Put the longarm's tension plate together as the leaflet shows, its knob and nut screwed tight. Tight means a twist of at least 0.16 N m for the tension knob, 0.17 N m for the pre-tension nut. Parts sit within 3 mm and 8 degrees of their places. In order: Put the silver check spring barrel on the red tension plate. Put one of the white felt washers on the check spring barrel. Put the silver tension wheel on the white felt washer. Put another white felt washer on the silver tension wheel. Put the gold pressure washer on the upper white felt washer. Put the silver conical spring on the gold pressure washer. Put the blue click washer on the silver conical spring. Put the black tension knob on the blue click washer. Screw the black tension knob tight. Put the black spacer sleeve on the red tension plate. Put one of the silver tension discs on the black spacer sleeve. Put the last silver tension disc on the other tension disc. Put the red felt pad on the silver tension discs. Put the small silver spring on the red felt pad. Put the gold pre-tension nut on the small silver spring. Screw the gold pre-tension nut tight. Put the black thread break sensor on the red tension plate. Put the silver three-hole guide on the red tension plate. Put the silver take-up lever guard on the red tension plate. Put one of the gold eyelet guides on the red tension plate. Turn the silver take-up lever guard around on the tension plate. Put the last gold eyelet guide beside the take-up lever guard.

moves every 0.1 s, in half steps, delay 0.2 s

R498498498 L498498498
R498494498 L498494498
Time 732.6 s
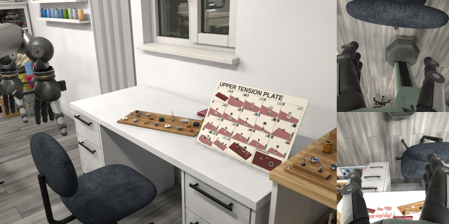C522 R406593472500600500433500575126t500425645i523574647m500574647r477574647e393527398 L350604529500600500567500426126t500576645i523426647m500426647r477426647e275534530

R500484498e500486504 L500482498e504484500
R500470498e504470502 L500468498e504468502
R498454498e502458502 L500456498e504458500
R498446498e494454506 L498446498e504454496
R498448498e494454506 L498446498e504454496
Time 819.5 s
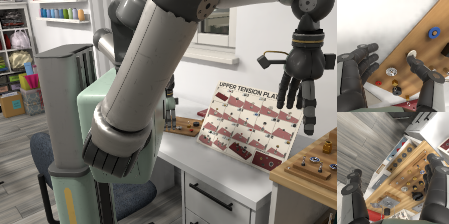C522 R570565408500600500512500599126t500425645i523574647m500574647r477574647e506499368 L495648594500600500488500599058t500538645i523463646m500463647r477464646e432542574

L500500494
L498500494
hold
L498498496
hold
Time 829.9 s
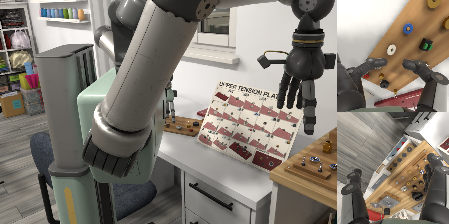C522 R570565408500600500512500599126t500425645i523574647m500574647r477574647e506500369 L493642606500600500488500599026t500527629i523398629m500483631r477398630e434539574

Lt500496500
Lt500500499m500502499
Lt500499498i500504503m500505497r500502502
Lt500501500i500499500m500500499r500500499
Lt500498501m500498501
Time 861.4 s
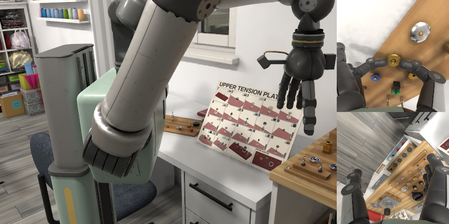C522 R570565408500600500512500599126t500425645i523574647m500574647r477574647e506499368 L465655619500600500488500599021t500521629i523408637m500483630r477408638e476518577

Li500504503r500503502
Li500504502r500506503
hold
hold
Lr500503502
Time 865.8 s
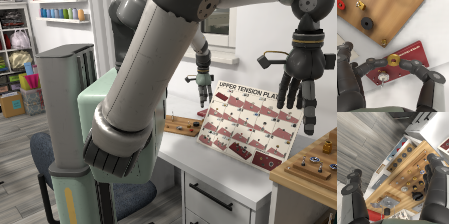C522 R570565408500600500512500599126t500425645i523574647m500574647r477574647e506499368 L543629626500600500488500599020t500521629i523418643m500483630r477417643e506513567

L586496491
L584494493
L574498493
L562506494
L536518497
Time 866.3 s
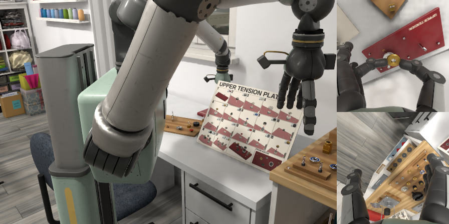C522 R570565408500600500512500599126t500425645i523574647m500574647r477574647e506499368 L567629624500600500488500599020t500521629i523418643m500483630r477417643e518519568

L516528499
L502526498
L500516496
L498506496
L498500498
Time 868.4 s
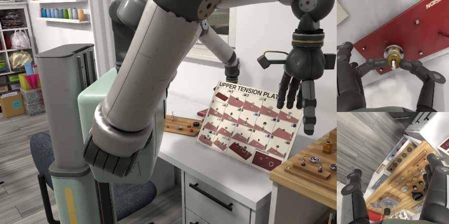C522 R570565408500600500512500599126t500425645i523574647m500574647r477574647e506499368 L577644623500600500488500599020t500521629i523418643m500483630r477417643e527530571

L498504498
L498502498
hold
hold
hold
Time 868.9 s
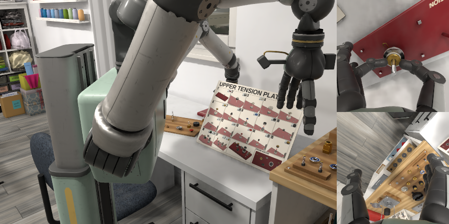C522 R570565408500600500512500599126t500425645i523574647m500574647r477574647e506499368 L577646623500600500488500599020t500521629i523418643m500483630r477417643e527531572

Lt500499500m500503499
Lt500501500m500501500
Lm500499500
hold
Lt500501500i500499499m500497500r500499499
Lt500505500i500490494m500494500r500490494
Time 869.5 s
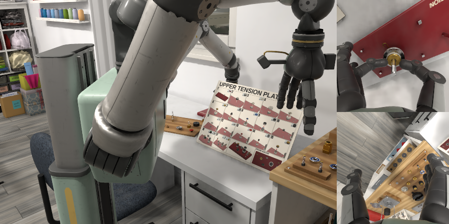C522 R570565408500600500512500599126t500425645i523574647m500574647r477574647e506499368 L577646623500600500488500599021t500521629i523418643m500483630r477417643e527531572

Lt500506500i500488493m500493500r500487491
Li500485490m500494500r500487491
Li500489492r500489492
Lt500501500i500492494
Li500496497r500496496
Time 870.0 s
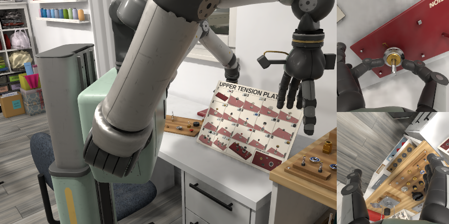C522 R570565408500600500512500599126t500425645i523574647m500574647r477574647e506499368 L577646623500600500488500599033t500526629i523406636m500476630r477406636e527531572

Li500497498r500498498
hold
hold
L498490498
L498480498
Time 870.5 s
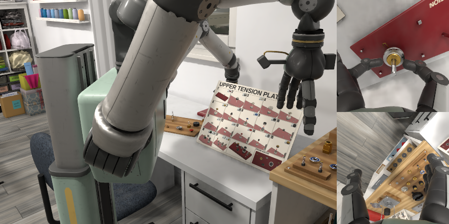C522 R570565408500600500512500599126t500425645i523574647m500574647r477574647e506499368 L577646623500600500488500599035t500527629i523397629m500474630r477398629e527531572

L498466498
L496456498
L490450500500498500500
L482452503500492500500
L468464503500480500500
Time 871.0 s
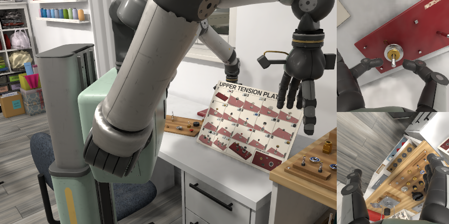C522 R570565408500600500512500599126t500425645i523574647m500574647r477574647e506499368 L577640623500600500488500599035t500527629i523397629m500474630r477397629e526528570

L452480506500470500500
L444488508500464500500
L442492506500462500500
L442492506500462500500e466486505
L440492506500464502500
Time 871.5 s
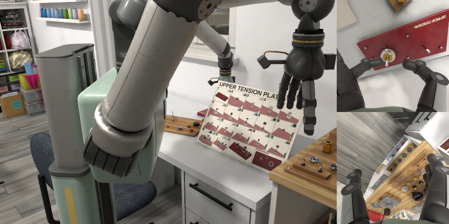C522 R570565408500600500512500599126t500425645i523574647m500574647r477574647e506499368 L567632625501600500468500595035t500527629i523397629m500474630r477397629e517522571

L440490508500464502500
L442490508500464500500
L440492508500462500500
L440492508500462500500
L442492508500464500500
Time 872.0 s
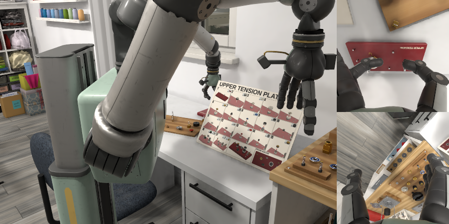C522 R570565408500600500512500599126t500425645i523574647m500574647r477574647e506499368 L552631627500600500437500578035t500527629i523397629m500474630r477397629e506518573

L442492506500464500500
L440494506500464502500
L440494506500464502500
L440496508500464500500
L438498512500464500500e466498501
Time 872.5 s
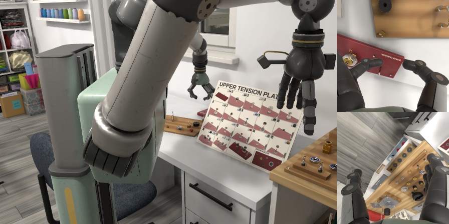C522 R570565408500600500512500599126t500425645i523574647m500574647r477574647e506499368 L536629629500600500414500551035t500527629i523397629m500474630r477397629e493515574

L434498512500462500500e468498501
L434498512500462500500
L434500512500464500500
L434502512500464500500
L434502512500464500500
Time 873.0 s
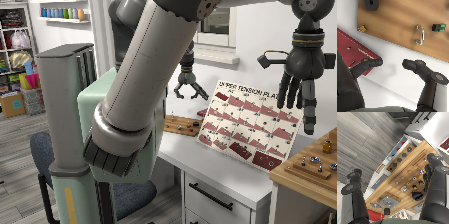C522 R570565408500600500512500599126t500425645i523574647m500574647r477574647e506499368 L519629633500600500402500518035t500527629i523397629m500474630r477397629e483515575

L432502512500462502500
L434502514500462502500
L433502516502464500500
L434500514502464500500
L434500512500464500500
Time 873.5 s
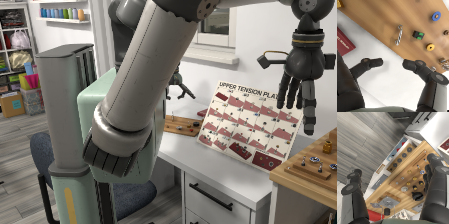C522 R570565408500600500512500599126t500425645i523574647m500574647r477574647e506499368 L502630637500600500401500483035t500527629i523397629m500474630r477397629e472516575

L434500512500464500500e476508501
L434500514500464500500
L432500514500462500500
L432502512500462500500
L434502512500464500500
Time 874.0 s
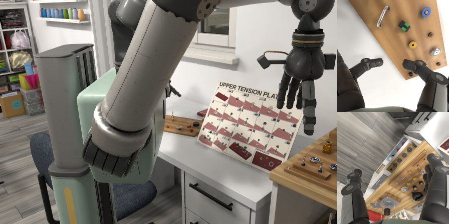C522 R570565408500600500512500599126t500425645i523574647m500574647r477574647e506499368 L484631641500600500413500451035t500527629i523397629m500474630r477397629e464518575

L434502514500464500500
L432502514500464502500
L432504514500464502500
L435504516500464500500
L435502516502464500500
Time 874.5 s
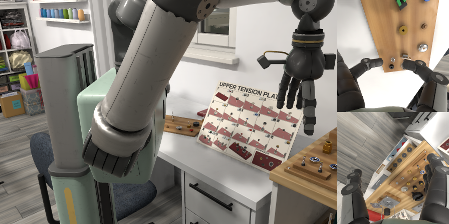C522 R570565408500600500512500599126t500425645i523574647m500574647r477574647e506499368 L466632646500600500435500424035t500527629i523397629m500474630r477397629e455523576

L434502512502462500500
L438504510500462500500
L446512508500464500500
L458526505500464502500
L476540503500466502500
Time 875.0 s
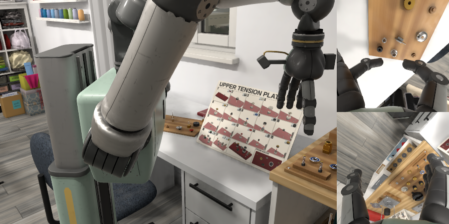C522 R570565408500600500512500599126t500425645i523574647m500574647r477574647e506499368 L449634650500600500466500406035t500527629i523397629m500474630r477397629e449528577

L490546500500470500500
L496544498502476500500e492528510
L498536498502480500500
L500526498500486500500
L498516500500490500500
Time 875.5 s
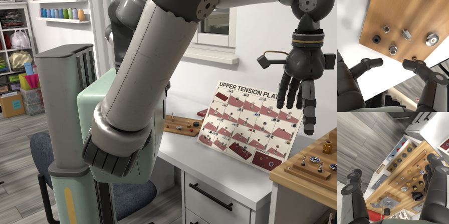C522 R570565408500600500512500599126t500425645i523574647m500574647r477574647e506500368 L443644651500600500495500400035t500527629i523397629m500474630r477397629e444537580

L498508500
hold
hold
hold
L498500498
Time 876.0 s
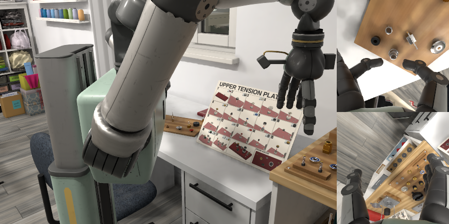C522 R570565408500600500512500599126t500425645i523574647m500574647r477574647e506500369 L443649651500600500503500400035t500527629i523397629m500474630r477397629e444540581

L498504498
L498510498
L498512498
L498516498
L498520500
L498520500
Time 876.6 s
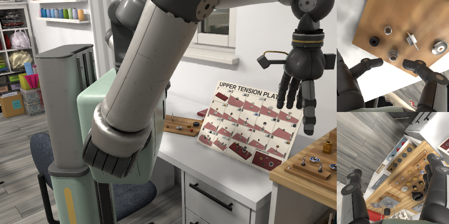C522 R570565408500600500512500599126t500425645i523574647m500574647r477574647e506500369 L443651651500600500503500400035t500527629i523397629m500474630r477397629e443541581

L498516500
L500510498
L500506498
hold
hold
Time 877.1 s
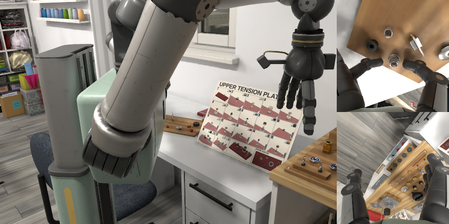C522 R570565408500600500512500599126t500425645i523574647m500574647r477574647e506500369 L443656651500600500503500400035t500527629i523397629m500474630r477397629e443545583

L498498498
hold
Lt500498500m500502500
Lt500495500m500505500
Lt500491500m500508500
Lt500489500m500510500
Lt500500499i500501501m500502499r500501501
Lt500503500i500501500m500501500r500500501
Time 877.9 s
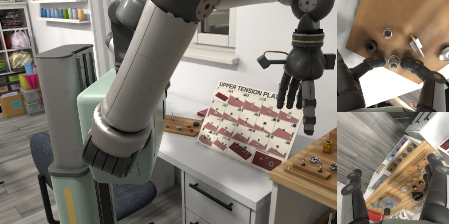C522 R570565408500600500512500599126t500425645i523574647m500574647r477574647e506500369 L443656651500600500503500400024t500522629i523397629m500480631r477397629e443545583

Lt500501500m500502500
Lt500497500i500499499m500504500
Lt500495500
Lt500499500m500501500
Lt500498499i500499499m500503499r500501500
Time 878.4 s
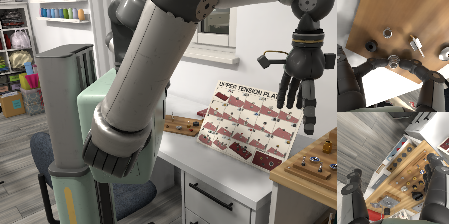C522 R570565408500600500512500599126t500425645i523574647m500574647r477574647e506500369 L443656651500600500503500400017t500520629i523401632m500485630r477398630e443545583

Lt500497498i500503502m500505497r500504503
Li500505504m500506497r500506505
Li500505504r500504503
Li500503502m500505498r500502502
Lr500501501
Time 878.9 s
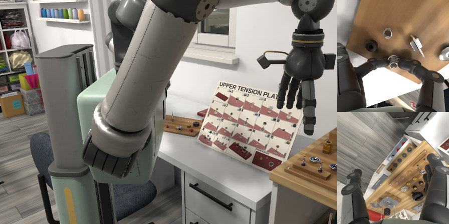C522 R570565408500600500512500599126t500425645i523574647m500574647r477574647e506500369 L443656651500600500503500400016t500519629i523406636m500485630r477406637e443545583

Li500501501
hold
hold
Lt500498499m500503499
Li500500499r500499499
Li500499499r500498498
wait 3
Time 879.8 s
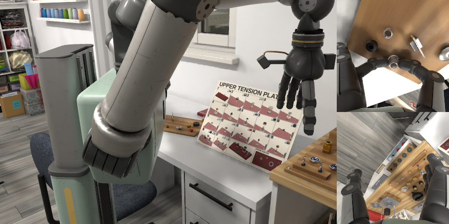C522 R570565408500600500512500599126t500425645i523574647m500574647r477574647e506500369 L443656651500600500503500400016t500519629i523408638m500485630r477410639e443545583

L498496498
L498494498
L498492496
hold
L498494498
hold
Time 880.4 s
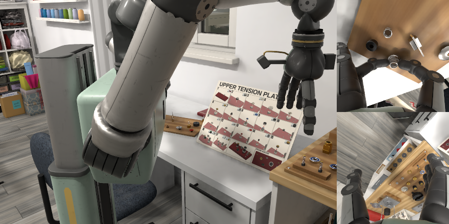C522 R570565408500600500512500599126t500425645i523574647m500574647r477574647e506500369 L443655651500600500503500400015t500519629i523408638m500486630r477411640e443544582

Lt500497499i500497498m500504498r500495496
hold
hold
Lr500495497
L500498498m500505498
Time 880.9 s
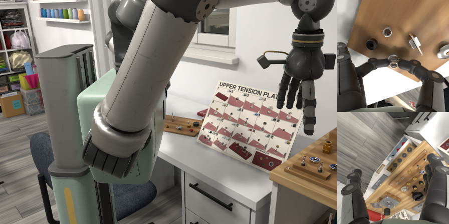C522 R570565408500600500512500599126t500425645i523574647m500574647r477574647e506500369 L443655651500600500503500400015t500518629i523408638m500486630r477411640e443544582

hold
L500498498t500497499i500501500r500499499
Li500501501r500501500
Li500501501r500502501
Lt500496498i500504502m500505498r500504503
Li500501501r500506504
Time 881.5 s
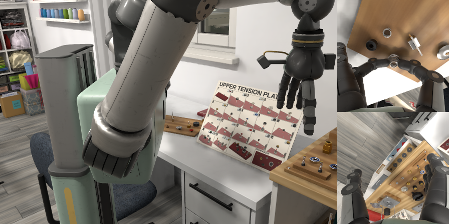C522 R570565408500600500512500599126t500425645i523574647m500574647r477574647e506500369 L443655651500600500503500400014t500518629i523407637m500487630r477408637e443544582

Lr500505503
Li500498499r500502501
Lr500501501
Lr500502501
hold
